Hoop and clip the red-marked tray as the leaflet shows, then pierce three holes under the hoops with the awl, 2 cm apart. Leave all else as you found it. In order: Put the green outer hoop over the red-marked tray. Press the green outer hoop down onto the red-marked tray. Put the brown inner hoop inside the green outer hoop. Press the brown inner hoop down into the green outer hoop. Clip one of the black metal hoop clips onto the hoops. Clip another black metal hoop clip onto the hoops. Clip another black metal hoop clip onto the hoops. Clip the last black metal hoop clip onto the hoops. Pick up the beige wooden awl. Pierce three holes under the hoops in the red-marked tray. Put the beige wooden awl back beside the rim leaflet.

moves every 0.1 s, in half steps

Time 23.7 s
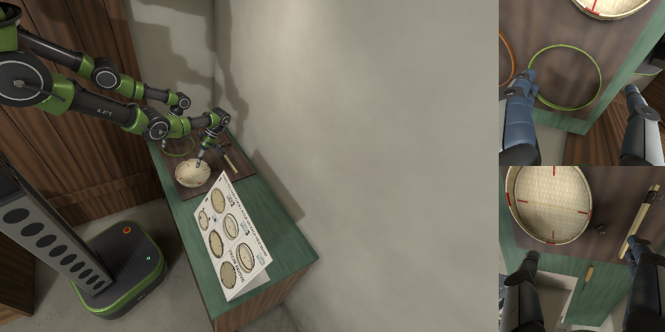C547 R470724462500600500568500573126t500425646i512574647m488574647e426637416 L418731500500600500432500427126t500575645i512426647m488426647e365629478

R497498498t500501500i500499500m500499500 L494496498
R495506496502508497500t500505500i500495500m500495500
R494518495505522491500t500506500
R486538489508546483500t500511500i500489500m500489500
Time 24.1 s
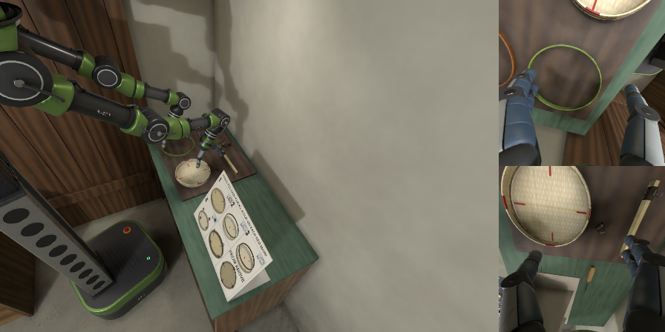C547 R470726462503600501573497568121t500430646i512569647m488569647e425639415 L418731500500600500432500427126t500575645i512426647m488426647e366628478

R478556483513574477500t500511500i500489500m500489500
R464564472513596477500t500511500i500489500m500489500
R450562463514608483500t500511499i500490499m500490499
R433550455512614491500t500511500i500489500m500489500
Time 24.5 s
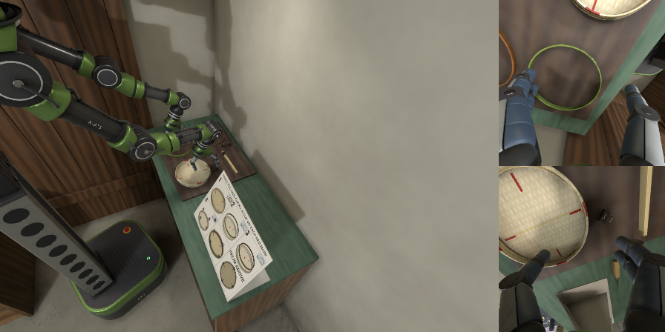C547 R465736458516599503596484522094t500444646i512555647m488555647e416650403 L418731500500600500432500427126t500575645i512426647m488426647e367627479

R419540451512616501500t500511500i500489500m500489500
R406524449511616511500t500512500i500488500m500488500
R394512450510614520500t500511500i500489500m500489500
R399500457509598525500t500511500i500488500m500488500
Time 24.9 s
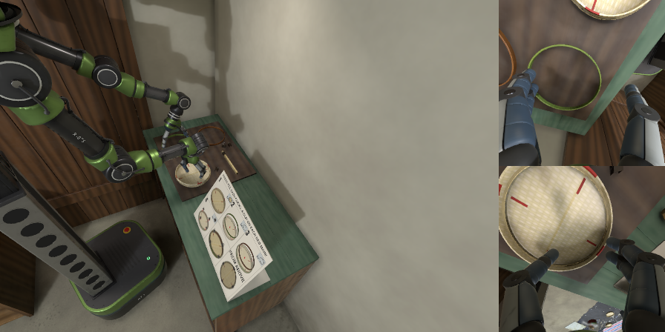C547 R449740450510599499590490457067t500458646i512542647m488542647e401660387 L418731500500600500432500427126t500575645i512426647m488426647e367627479

R415494466507576523500t500512500i500488500m500488500
R443492478506548518500t500512500i500488500m500488500
R470496489503526510500t500512500i500488500m500488500
Rt500512500i500488500m500488500
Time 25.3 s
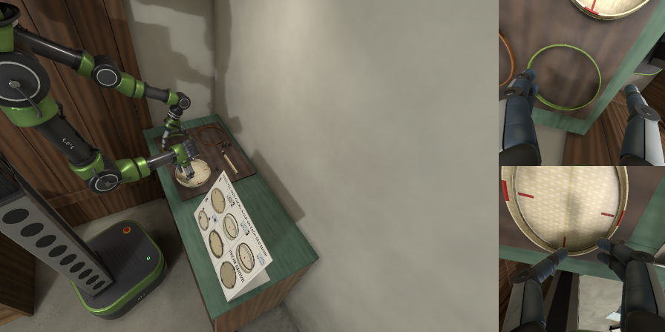C547 R440739447501600500575500434040t500471646i512528647m488528647e391663378 L418731500500600500432500427126t500575645i512426647m488426647e367627479

Rt500513500i500487500m500487500
R497498500t500509500i500491500m500491500
Rt500510497i500492498m500492498
Rt500504500i500496500m500496500
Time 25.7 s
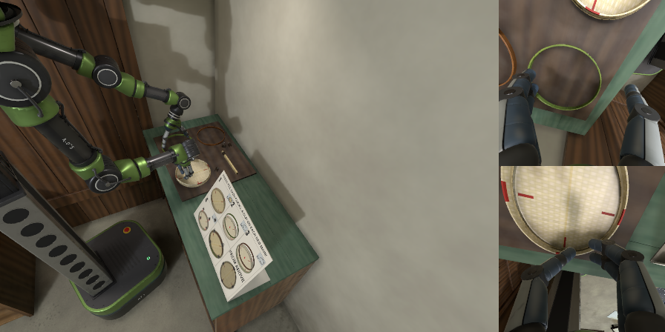C547 R440739447500600500574500433016t500484645i512517646m488517646e391663377 L418731500500600500432500427126t500575645i512426647m488426647e367627479

Rt500510496i500492497m500492497 B501500498
Rt500500501i500498501m500498501 B506503489
Rt500508497i500493498m500493498 B515507473
Rt500514494i500488496m500488496 B524512455
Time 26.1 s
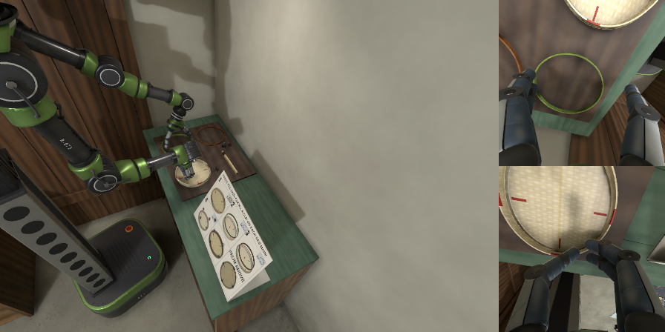C547 R444739444501600500571500429005t500490643i512512645m488512645e392663378 L425731498500600500428500431126t500575645i512426647m488426647e371627480

Rt500496502i500502501m500502501 B532514442
Rt500492503i500505502m500505502 B536516436
B536516435
B532514440
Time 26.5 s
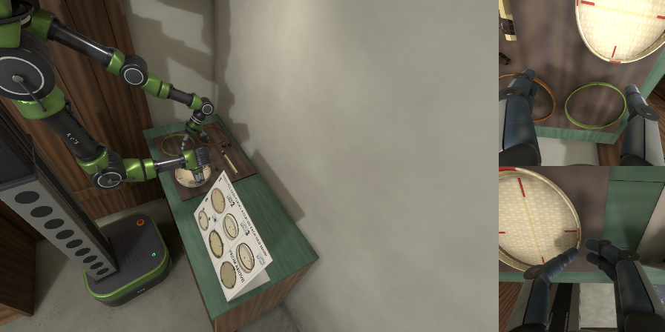C547 R459740438500600500557499418011t500485645i512513646m488513646e394663381 L450732495500600500416499445126t500575645i512426647m488426647e392627485

B526511452
B517508468
B507504485
hold
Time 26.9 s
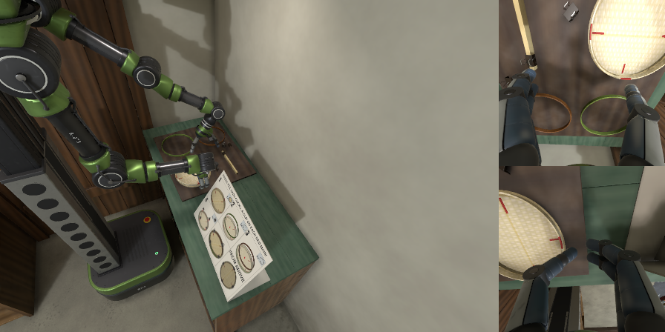C547 R464740433500600500550500413012t500485645i512514646m488514646e395664382 L460732490499600500412499452126t500575645i512426647m488426647e404627486

hold
hold
hold
hold
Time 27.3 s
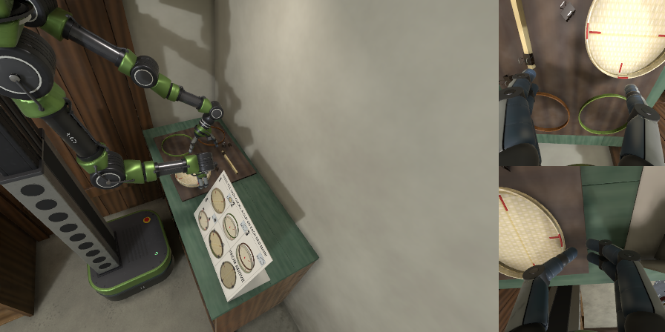C547 R463739433501600500550500413012t500485645i512514646m488514646e395663382 L459731490500600500412500452126t500575645i512426647m488426647e404627486

hold
hold
hold
hold
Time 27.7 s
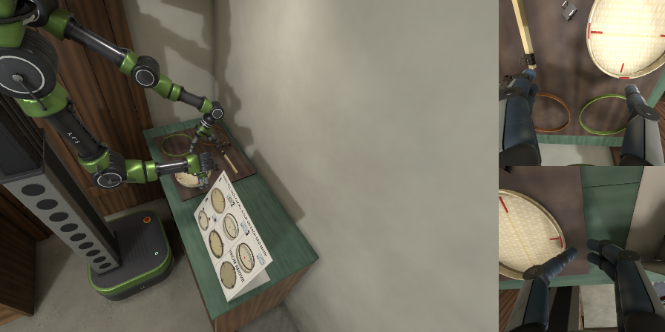C547 R463739433500600500550500413012t500485645i512514646m488514646e395663382 L459731490500600500412500452126t500575645i512426647m488426647e404627486

hold
hold
hold
R499500502 L489502519501492498500t500496500i500504500m500504500
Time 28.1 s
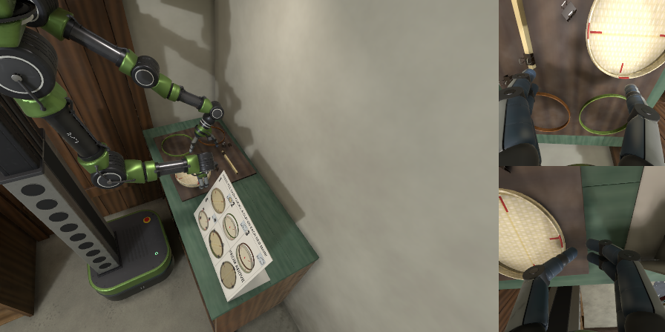C547 R464739433500600500550500413012t500485645i512514646m488514646e395663383 L459731490500600500412500452126t500575645i512426647m488426647e404627486

R501498504 L481508542503484499500t500491500i500509500m500509500
R501498504 L463518580503468497500t500488500i500512500m500512500
R500498506 L449524611504456495500t500489500i500511500m500511500
L430530634504446495500t500489500i500511500m500511500
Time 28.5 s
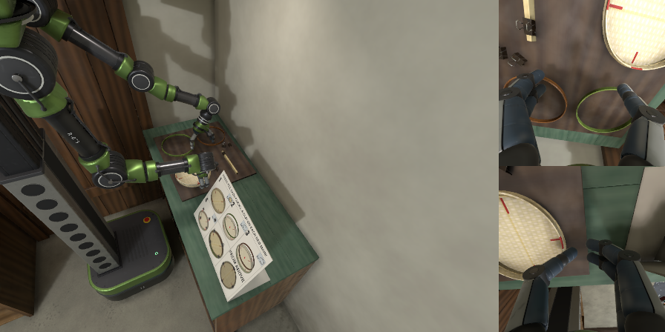C547 R464739434500600500550500413012t500485645i512514646m488514646e396663383 L454735504501600502422502437106t500562646i512439647m488439647e396635491

L419530641506442494500t500489500i500511500m500511500
L405526638506440494500t500489500i500511500m500511500
L394520629506438496500t500489500i500511500m500511500
L382512615506440496500t500489500i500511500m500511500
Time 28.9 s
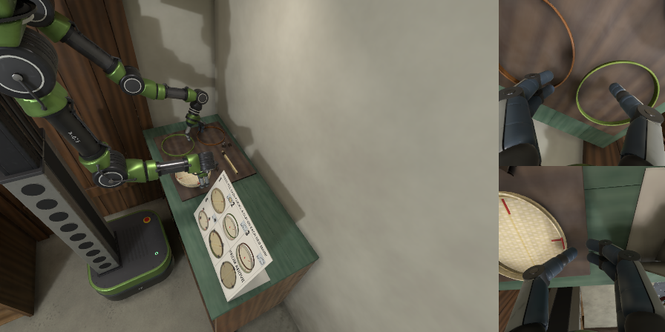C547 R464739434500600500550500413012t500485645i512514646m488514646e396663383 L439739527503600505449506414080t500549646i512452647m488452647e379646499

L380510597505442498500t500489500i500511500m500511500
L398514570505454498500t500489500i500512500m500512500
L428518546503468499500t500488500i500512500m500512500
L460516524503482499500t500488500i500512500m500512500
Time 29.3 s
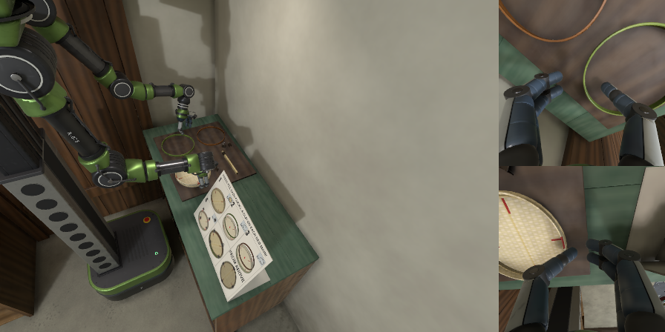C547 R464739434501600500550500413012t500485645i512514646m488514646e396663383 L423741539503600508472508404053t500536646i512465647m488465647e364654500

L481510510t500488500i500512500m500512500
Lt500487500i500512500m500512500
Lt500487500i500513500m500513500
Lt500495499i500504499m500504499
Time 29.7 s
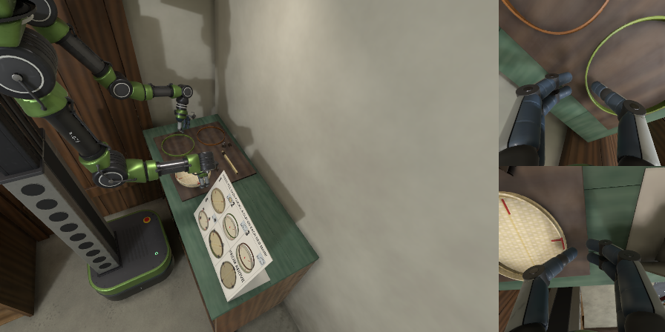C547 R464739434500600500550500413012t500485645i512514646m488514646e396663383 L422743539502600508474509404025t500521646i512479647m488479647e363654500

Lt500484494i500513496m500513496
Lt500496499i500503499m500503499
Lt500485495i500511497m500511497
Lt500504503i500499502m500499502
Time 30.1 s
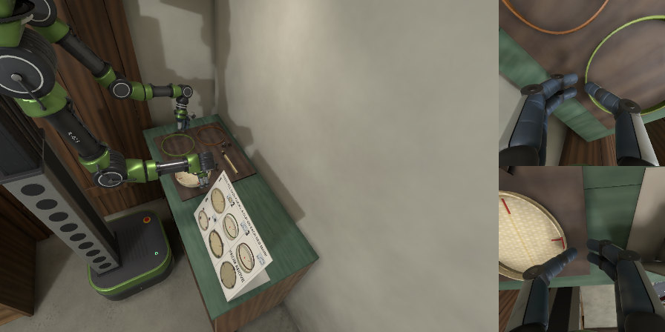C547 R464739434501600500550500413012t500485645i512514646m488514646e396663383 L422742539502600508474509404006t500510642i512487645m488487645e362654500

Lt500496498i500504499m500504499
R499498497 L499496497t500508503i500496502m500496502
hold
hold
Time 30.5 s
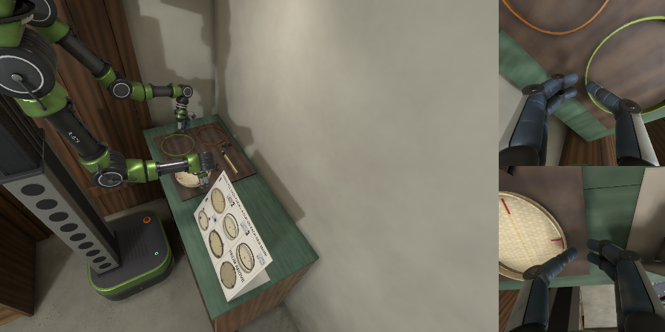C547 R464739434501600500550500413012t500485645i512514646m488514646e396663383 L422742539502600508474509404014t500516645i512485646m488485646e362655500

hold
hold
L499518496
L500538494
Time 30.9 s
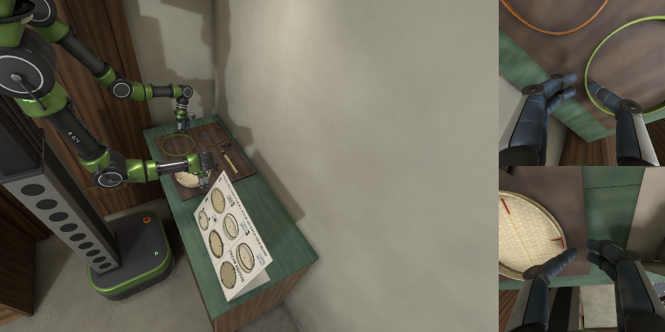C547 R464739434501600500550500413012t500485645i512514646m488514646e396663383 L422744539502600508474509404016t500517645i512484646m488484646e363654500

L498552493
L498552495t500496500i500504500m500504500
L499538497
L498522499t500495500i500505500m500505500
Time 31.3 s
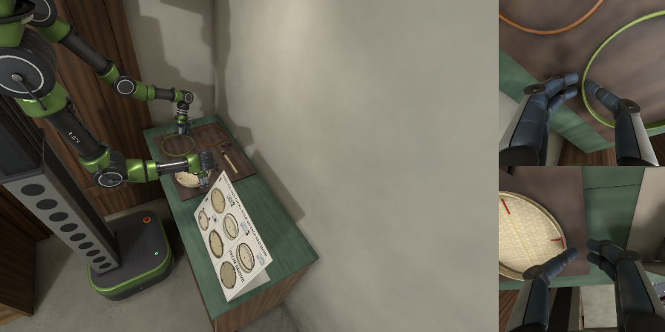C547 R464739434501600500550500413012t500485645i512514646m488514646e396663383 L422752538502600508474509404010t500514645i512487646m488487646e367652503

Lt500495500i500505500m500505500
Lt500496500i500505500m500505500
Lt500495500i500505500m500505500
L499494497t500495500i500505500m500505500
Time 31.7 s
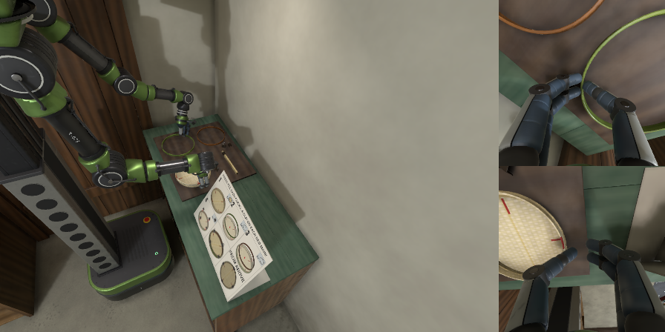C547 R464739434501600500550500413012t500485645i512514646m488514646e396663383 L422752539502600508474509404001t500509646i512492647m488492647e367651504

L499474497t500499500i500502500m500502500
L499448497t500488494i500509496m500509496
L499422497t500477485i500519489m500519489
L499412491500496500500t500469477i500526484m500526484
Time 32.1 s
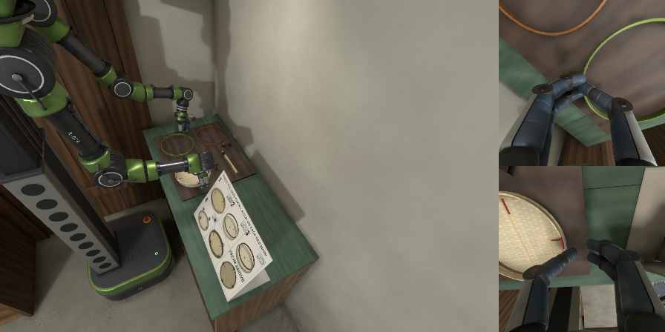C547 R464739434500600500550500413012t500485645i512514646m488514646e396663383 L422744538503600508474509404000t500502642i512497644m488498644e364654501

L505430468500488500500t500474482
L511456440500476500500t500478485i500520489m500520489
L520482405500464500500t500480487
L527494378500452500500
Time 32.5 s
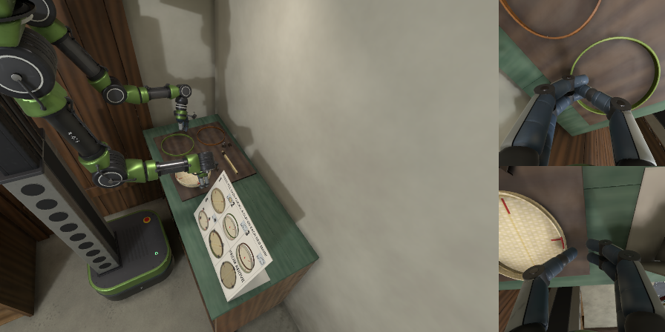C547 R464739434501600500550499413012t500485645i512514646m488514646e396663383 L425737528501600509488509401000t500498639i512501643m488501643e358658494

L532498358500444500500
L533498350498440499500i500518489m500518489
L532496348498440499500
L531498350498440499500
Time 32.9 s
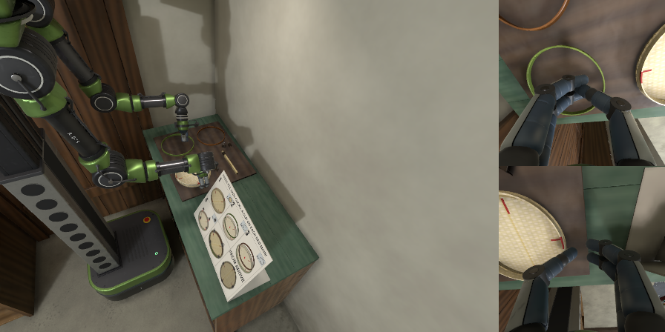C547 R464739434501600500550500413012t500485645i512514646m488514646e396663383 L430737504497600509521510403000t500498640i512501643m488501643e351661484

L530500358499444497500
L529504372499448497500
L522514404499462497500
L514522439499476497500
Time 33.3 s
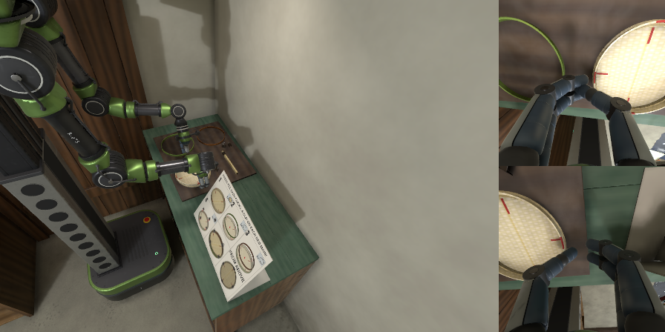C547 R464739434501600500550500413012t500485645i512514646m488514646e396663383 L435738485495600508546510412000t500498640i512501643m488501643e347663477

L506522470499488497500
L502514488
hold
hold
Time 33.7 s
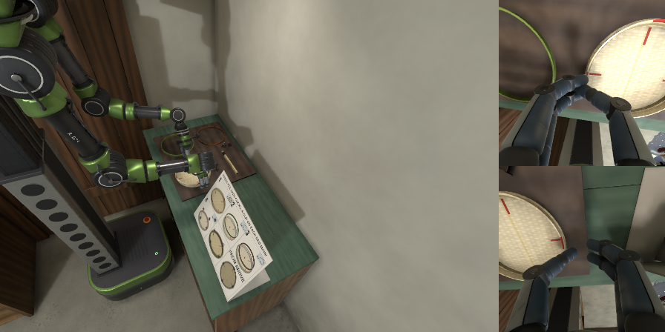C547 R464739434500600500550500413012t500485645i512514646m488514646e396663383 L435741482496600508549509414000t500498640i512501643m488501643e347663477

hold
R499498497 L490496505500494500500t500482487i500516490m500516490
L478494513500486500500t500484490i500514492m500514492
R499498496 L449496535500468500500t500491495i500508496m500508496
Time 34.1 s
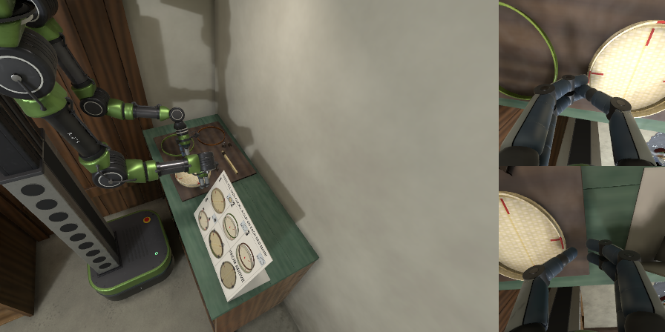C547 R464739434500600500550500413012t500485645i512514646m488514646e396663383 L434740483495600508553509416000t500498640i512500643m488501643e345663477

R499498496 L421498559500448500500t500504502i500497501m500497501
L395500579500430500500t500515505i500487503m500487503
L382498591500420500500t500513505i500490503m500490503
L374498595500414500500t500516504i500487502m500487502
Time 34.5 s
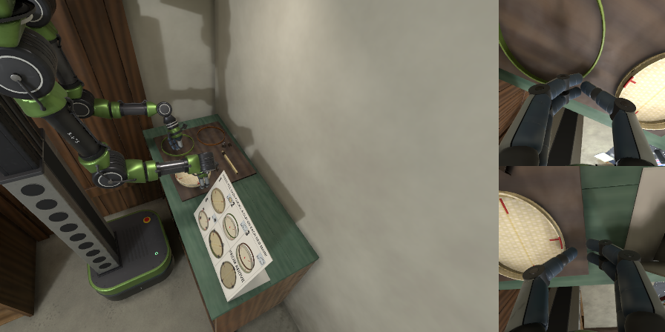C547 R464739433500600500550500413012t500485645i512514646m488514646e396663383 L417740496493600504581508442001t500509644i512491646m488491646e330665474

L374498595502414501500t500510502
L377498594502416501500
L386500586502420501500
L410510567502438501500
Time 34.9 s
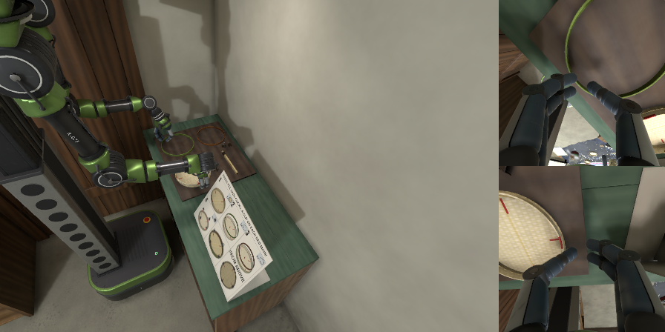C547 R464739433500600500550500413012t500485645i512514646m488514646e396663383 L398740511492600500599508485015t500517645i512485646m488485646e318663465

L439520546504458501500
L465520526504478501500
L483514513
L494506504502496501500
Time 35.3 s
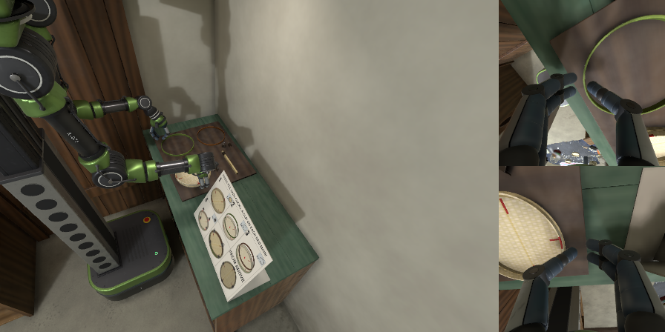C547 R464739433500600500550500413012t500485645i512514646m488514646e396663383 L392743516491600500600509499015t500517645i512484646m488484646e316663462

hold
hold
L498498499
hold
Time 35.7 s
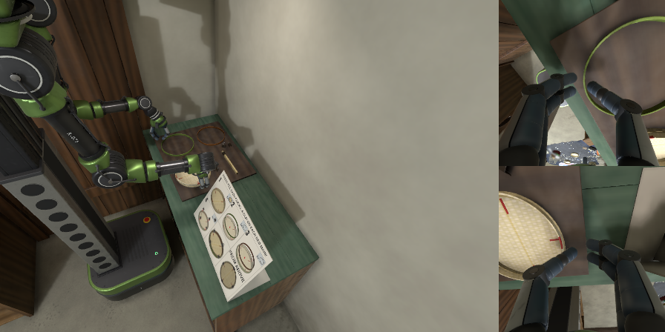C547 R464739433501600500550500413012t500485645i512514646m488514646e396663383 L392743516491600500600509500015t500517645i512484646m488484646e316663462

hold
L498516499
L497536501
L497550501
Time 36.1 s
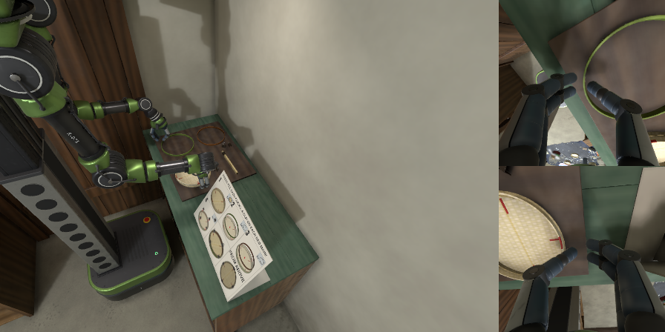C547 R464739433501600500550500413012t500485645i512514646m488514646e396663383 L392746516491600500600509500015t500517645i512484646m488484646e316663462

L497554501t500496500i500504500m500504500
L498540499i500505500m500505500
L498524499t500496500
L500510500t500496500i500505500m500505500
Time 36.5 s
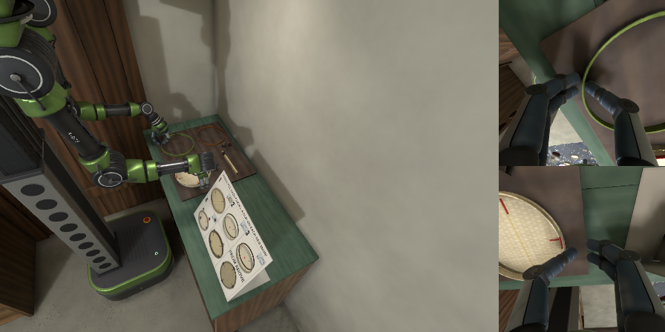C547 R464739433501600500550500413012t500485645i512514646m488514646e396663383 L392753516491600500600509500007t500513645i512489647m488489647e318663464

Lt500496500i500505500m500505500
Lt500496500i500505500m500505500
L496498499t500496500i500505500m500505500
L494478500t500495500i500504500m500504500
